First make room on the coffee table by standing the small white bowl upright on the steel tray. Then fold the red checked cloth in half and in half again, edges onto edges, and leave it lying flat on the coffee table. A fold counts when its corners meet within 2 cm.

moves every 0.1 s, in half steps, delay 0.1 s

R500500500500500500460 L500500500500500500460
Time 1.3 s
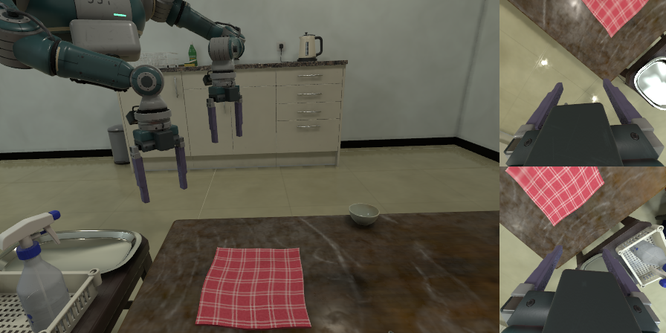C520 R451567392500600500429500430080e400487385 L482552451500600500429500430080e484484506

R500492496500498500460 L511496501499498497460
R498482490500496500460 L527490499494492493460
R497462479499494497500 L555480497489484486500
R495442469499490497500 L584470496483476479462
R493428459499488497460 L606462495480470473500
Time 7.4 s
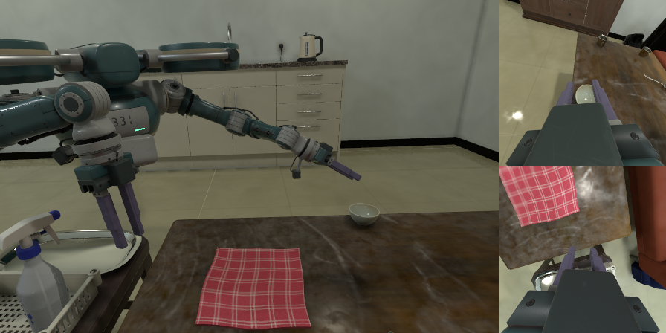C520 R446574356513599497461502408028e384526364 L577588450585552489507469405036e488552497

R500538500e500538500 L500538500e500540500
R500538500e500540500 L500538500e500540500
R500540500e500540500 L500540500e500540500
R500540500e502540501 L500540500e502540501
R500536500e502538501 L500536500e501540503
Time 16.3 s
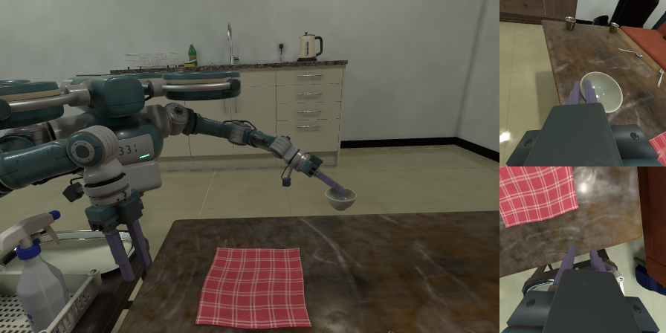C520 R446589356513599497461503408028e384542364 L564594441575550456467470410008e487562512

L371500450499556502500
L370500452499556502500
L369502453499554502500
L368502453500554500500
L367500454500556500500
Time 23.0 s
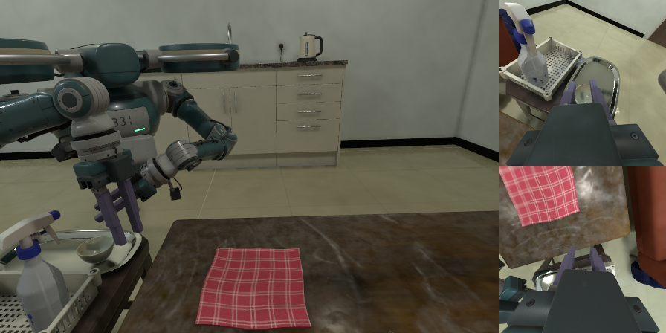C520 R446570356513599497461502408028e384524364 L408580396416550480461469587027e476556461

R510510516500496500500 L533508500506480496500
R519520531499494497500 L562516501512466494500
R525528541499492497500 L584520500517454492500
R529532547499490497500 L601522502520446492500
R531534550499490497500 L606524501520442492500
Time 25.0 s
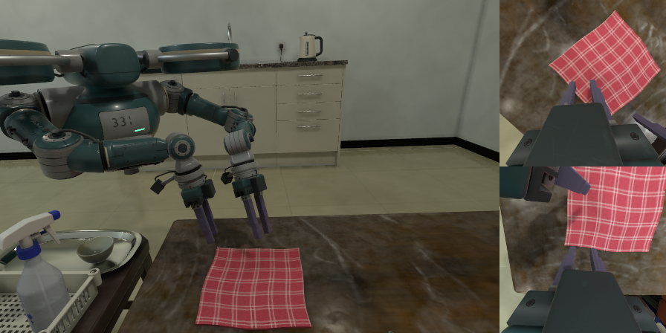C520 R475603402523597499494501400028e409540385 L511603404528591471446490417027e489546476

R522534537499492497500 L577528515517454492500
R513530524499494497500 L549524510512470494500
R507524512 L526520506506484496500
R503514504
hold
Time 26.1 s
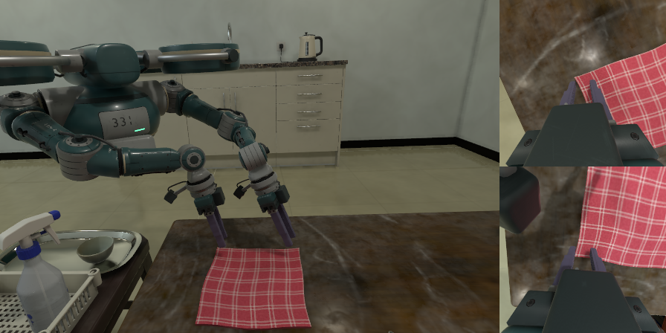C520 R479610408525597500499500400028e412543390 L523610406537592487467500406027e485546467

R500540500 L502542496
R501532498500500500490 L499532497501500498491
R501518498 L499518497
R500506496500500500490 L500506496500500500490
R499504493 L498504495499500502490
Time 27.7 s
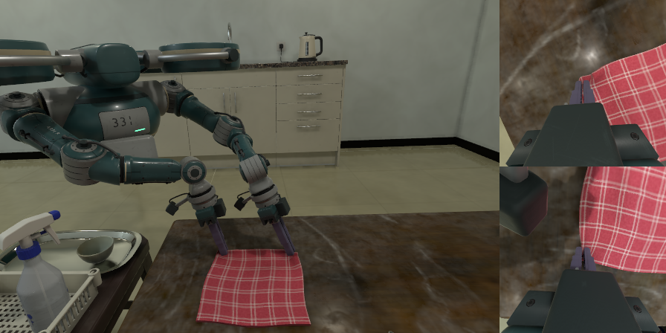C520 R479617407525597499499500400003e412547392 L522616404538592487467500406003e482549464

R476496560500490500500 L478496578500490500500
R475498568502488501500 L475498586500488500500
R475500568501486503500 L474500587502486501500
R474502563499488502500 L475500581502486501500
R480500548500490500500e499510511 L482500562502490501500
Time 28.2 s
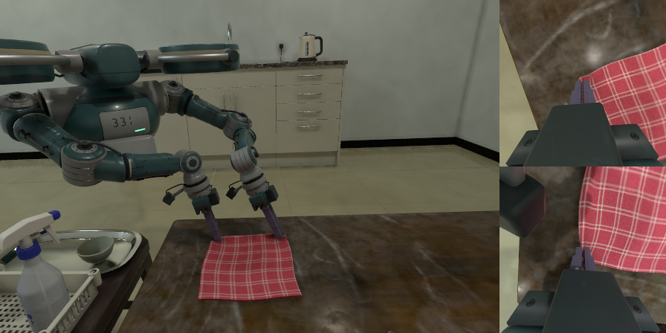C520 R473616423525597502510500400003e412547393 L516615426539592491477500403003e488550487

R487500532 L488500543502492501500
R493500514502496501500 L494500522
hold
hold
hold
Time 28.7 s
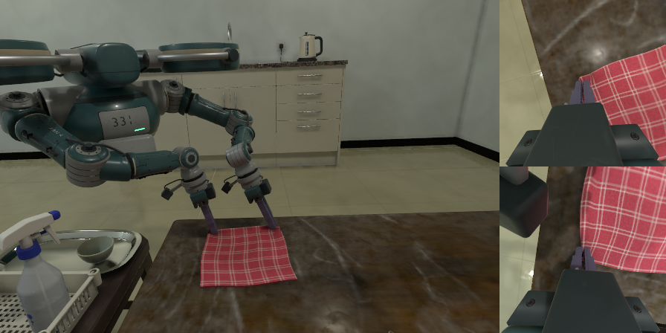C520 R470616429524597503514500401003e412549394 L514615433539592493481500402003e489549492

hold
R500480491496500500500 L502480492496500500500
R503456479492500498500 L503458479494500499500
R506440465489500499500 L504442464490500498500
R505434452489500499500 L504436449487500498500
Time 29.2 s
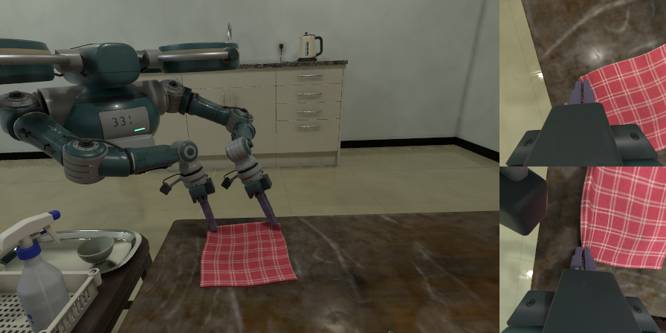C520 R471610427525597500513497401003e412546393 L514610431539591490481497402003e489548492

R507436439488502501500 L507438439487500498500
R508444431488502501500 L508446431487502498500
R508464422487500498500 L509466425487502498500
R508484418487500498500 L508484418487500498500
R507510415487500498500 L506510417487500498500
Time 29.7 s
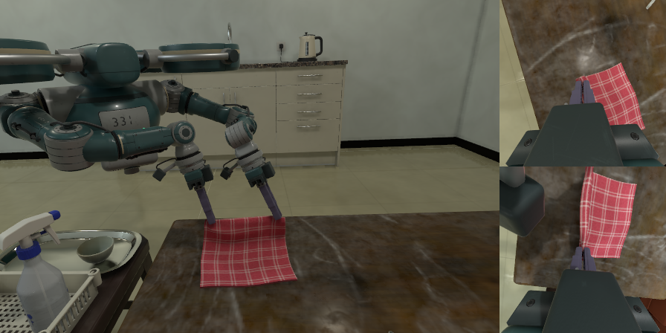C520 R473596407526596489513486402003e410536384 L516597411540589479480486403003e489545479

R508530418487502500500 L508528422486500498500e483510448
R507548428487502498500 L508548433486502498500e480516457
R508558442487500498500 L507556443486502498500
R504556453489500499500 L505556458487502498500
R502546468492500498500 L504546469489500499500
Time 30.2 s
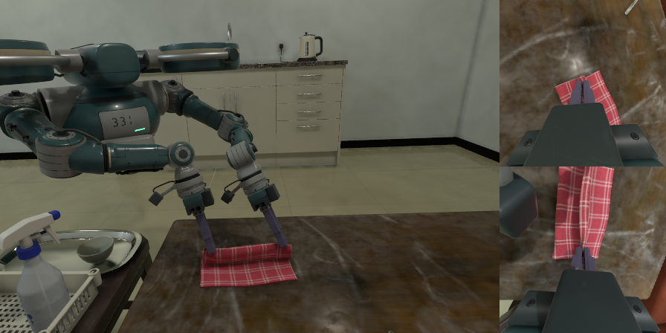C520 R474608390526594479512476404003e408540383 L517608394541586469479476405003e484550467

R501528485495500497500 L503528484494500499500
hold
hold
R502500501
hold
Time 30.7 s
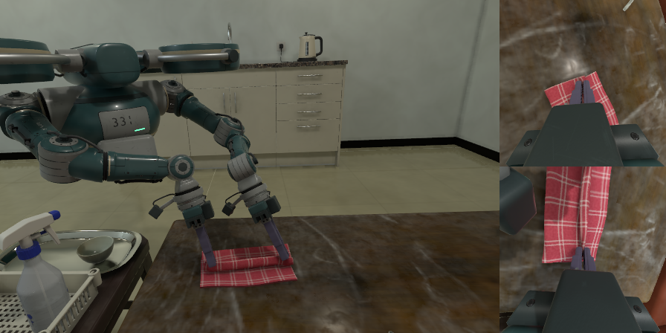C520 R474611388527594477512473404003e408542384 L518611392541585467479473406003e482551466

R500500500
hold
R500500500499500502511 L500500500500500500511
hold
R500500500500500500500
hold
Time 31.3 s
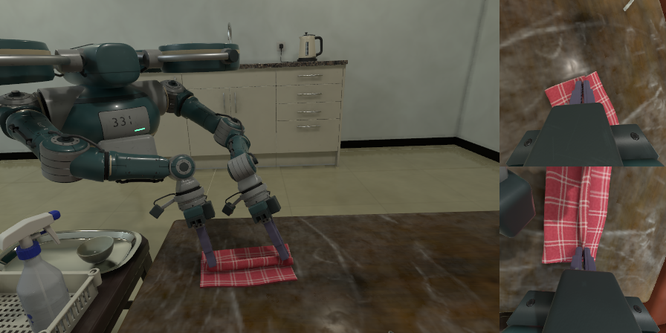C520 R474611388526594477512473404003e408542384 L518611393541585467479473406008e482551466

hold
hold
R500500496498500499517 L500500496498500499517
R502500487494500499500 L500500487494500499500
R501498479491500500500 L501500479491500500500
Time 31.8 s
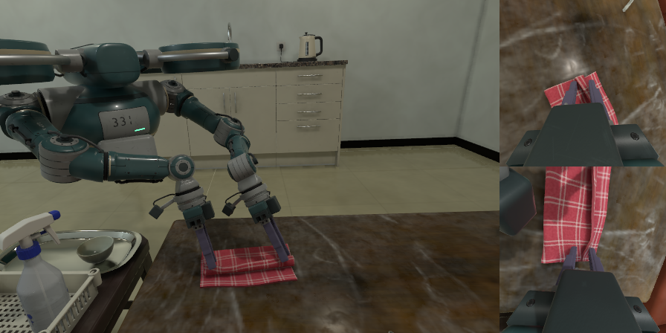C520 R474611387527593475512472405031e408542384 L518611391541584465479472406031e482551466

R502498472489500499500 L501500474489500499500
R503498470487500498500 L503498470487500498500
R503494470487500498500 L503494470487500498500
R503482475487500498500 L501482474487500498500
R502464481489500499500 L500464480489500499500
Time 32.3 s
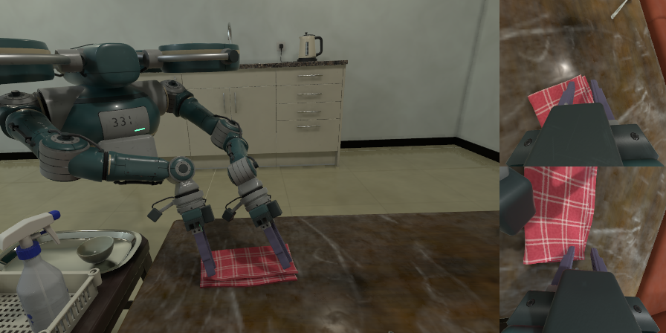C520 R475610380527590466511462408031e408540383 L518610384542580457479462410031e480552463

R498460486e494488488 L494462488496506498500
R492468489e490490484 L479478497502518496500
R483476490 L457494502508534493500
R477474489 L437502508514546489500
R473470487 L425500509517554488500
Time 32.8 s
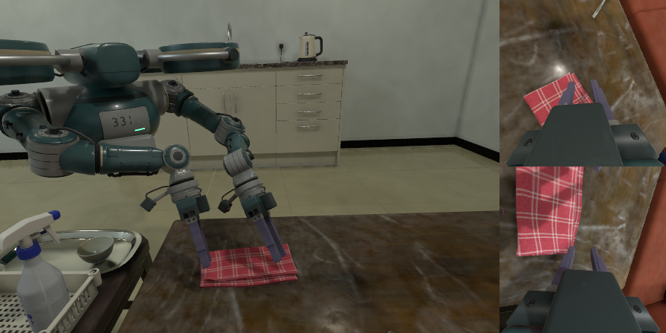C520 R472601377527589464511459409031e405537379 L510605384536580451459467415031e483551468

R474466485 L421500509519558487500e515488520
R474466485 L421500509519560487500
R474466485 L422500510519560487500
R472466484 L422500511517558488500
R472468484 L420500511517558488500
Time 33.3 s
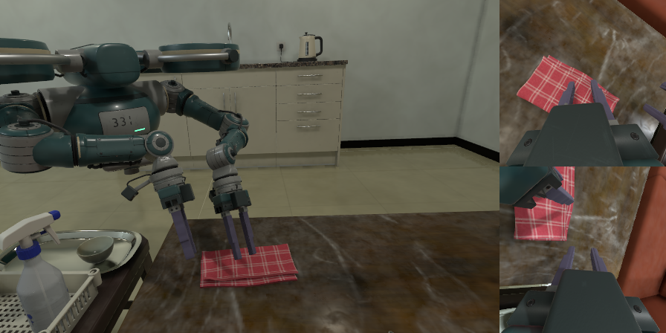C520 R466593373528589464511459409031e400533373 L492605386521584449421484441031e486549471

R473468487 L422502511519558489500
R476470486 L424502511519556489500
R479480488 L438506510516546490500
R485492490 L457512506510532494500
R491502496 L479510503504518495500
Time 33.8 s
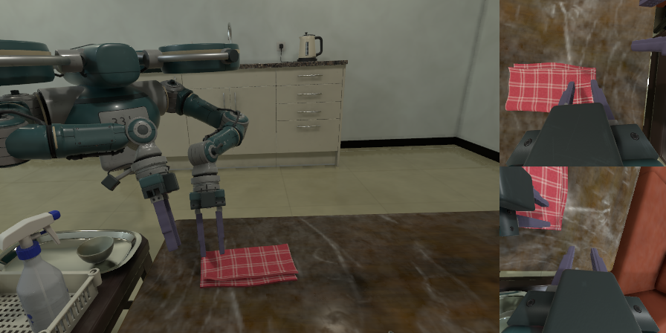C520 R459586370528589464511459409031e393528368 L473606389507589455401500483031e486547468

L492506503
hold
hold
hold
L498524499501500503500
L496546500e491514496
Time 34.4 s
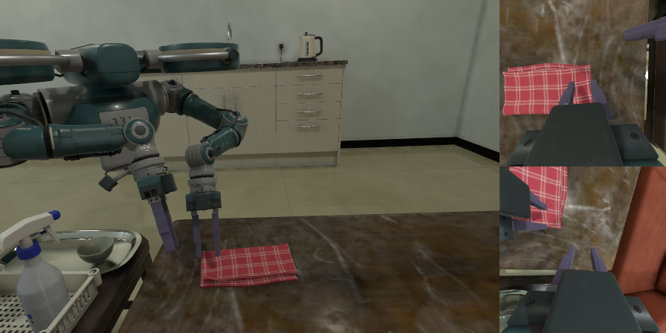C520 R459587370527589464511459409031e392528368 L472607389507589456401501487031e485547468

L494552499
L498540499500500500490
L502522501
L505508503500500500490
L506504501500500500490
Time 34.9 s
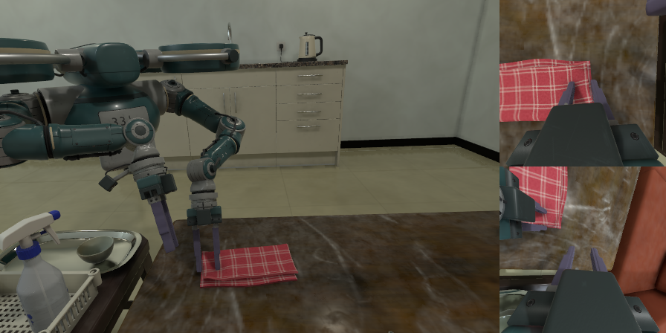C520 R459587370527589464511459409031e392528368 L472616389506590456401500487024e483550468

L504504502500500500490
L505504503500500500490
L506504501500500500490
L506504501
L500504500502500501494
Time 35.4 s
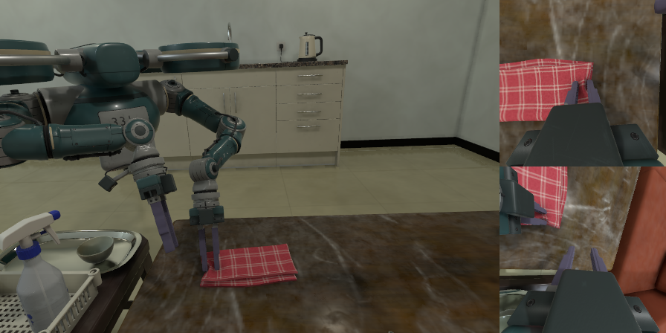C520 R459587370527589464511459409031e392528368 L474616389506589456401500487011e484550468

L499504502502500501494
hold
hold
hold
hold
L508482502500500500500
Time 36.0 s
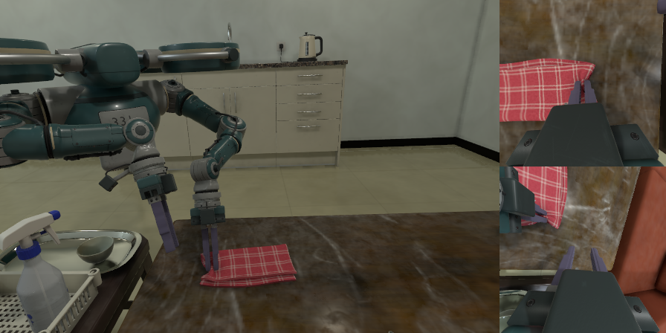C520 R459587370527589464511459409031e392528368 L474616389506590456401500487006e484550468

L520460500501500498500
L537440502500500496500
L551432504500500496500
L564436506500500496500
L573450506500500496500
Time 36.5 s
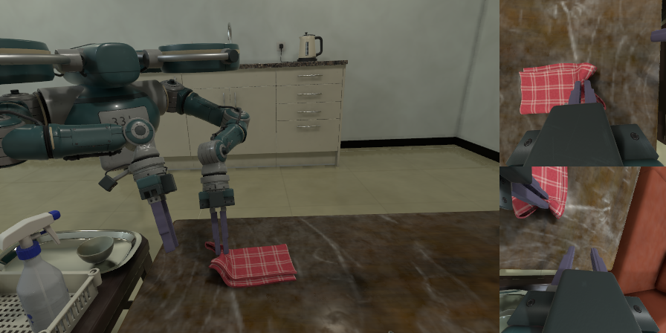C520 R459587370527589464511459409031e392528368 L484602390508589456401503487006e488543471

L581476507501500494500
L584504509
L578532508500500496500
L570548507501500494500
L555550506
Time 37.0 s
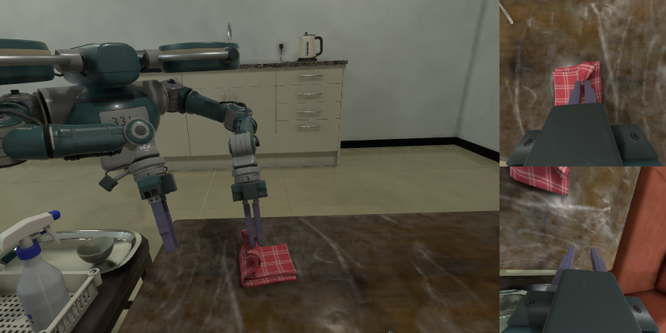C520 R459587370527589464511459409031e392528368 L504604392512589456401507487006e488542472

L539542505500500496500
L522524504
hold
L501502498
hold
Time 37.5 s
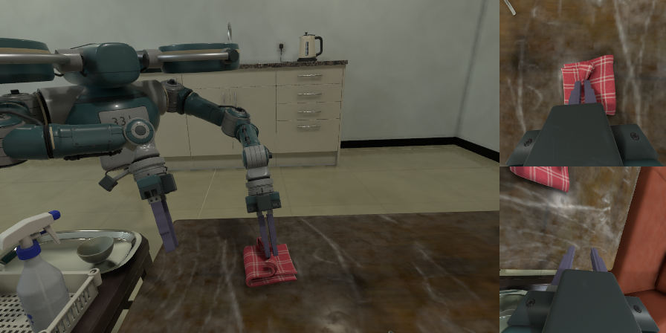C520 R459587370527589464511459409031e392528368 L509610392513589456401509487006e487544471

hold
hold
L508500502
L517500501500498500508
hold
hold
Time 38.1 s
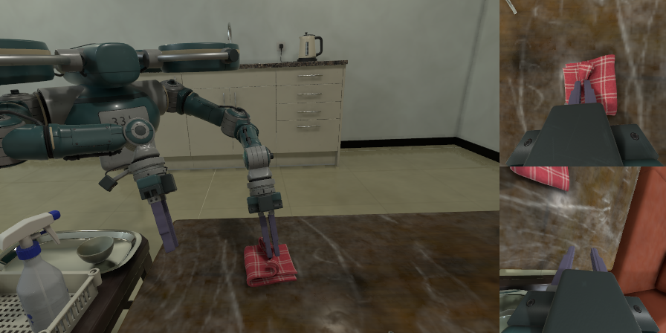C520 R459587370527589464511459409031e392528368 L511610393514589457401509487006e487544470

hold
L502500501501502498524
L511500501500500496500
L517500501501500494500
L523500502501500489500
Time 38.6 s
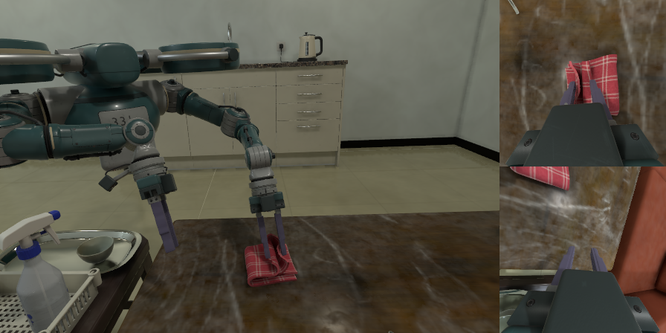C520 R459587370527589464511459409031e392528368 L513610393515589457401511487036e487544470

L528498502502500487500
L530496503502500487500
L529490500502500487500
L524474500501500489500
L515456501500500491500e512474508
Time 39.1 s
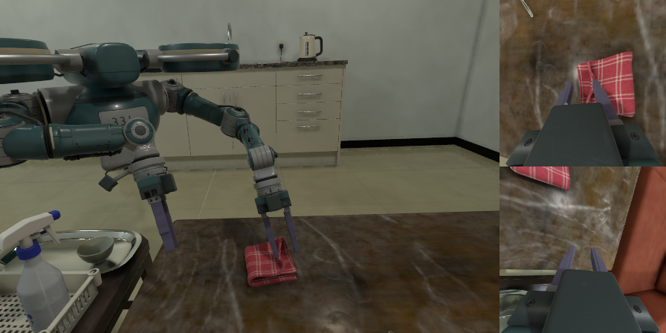C520 R459587370527589464511459409031e392528368 L520609393525587458403521487038e487543470

L506450505
L498448513
L490434517
L487420518
L490426517
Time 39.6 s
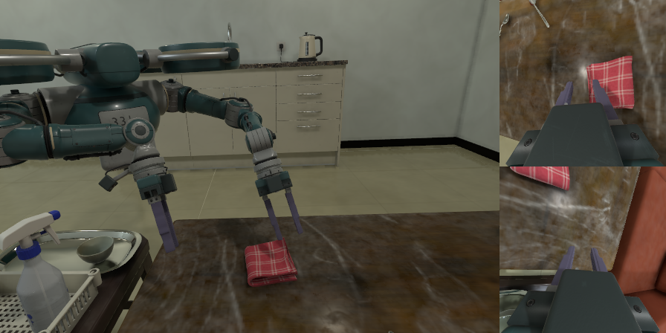C520 R459587370527589464511459409031e392528368 L520594395527586457404524487038e491535476

L491444514
L494472508
hold
L498500499
hold
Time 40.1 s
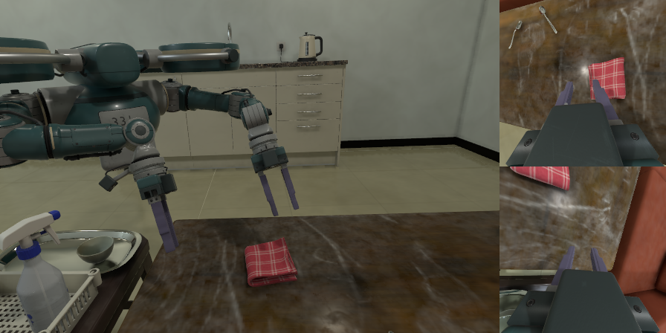C520 R459587370527589464511459409031e392528368 L518584398527586457404524487038e492532478

hold
hold
hold
hold
hold
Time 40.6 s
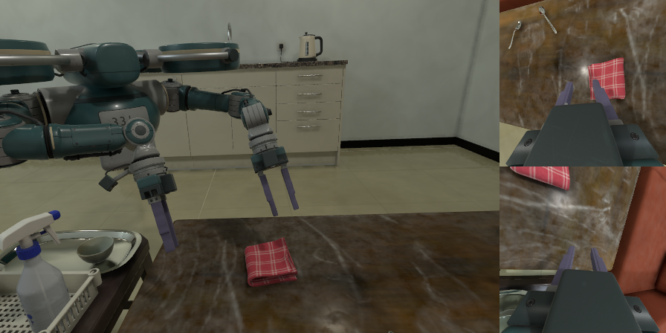C520 R459587370527589464511459409031e392528368 L518584398527586457404524487038e492532478

hold
hold
hold
hold
hold
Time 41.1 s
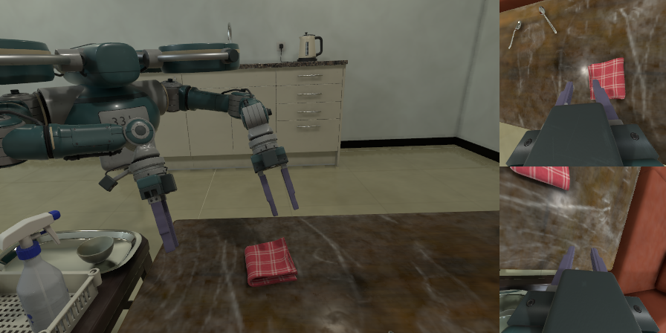C520 R459587370527589464511459409031e392528368 L518584398527586457404524487038e492532478

done
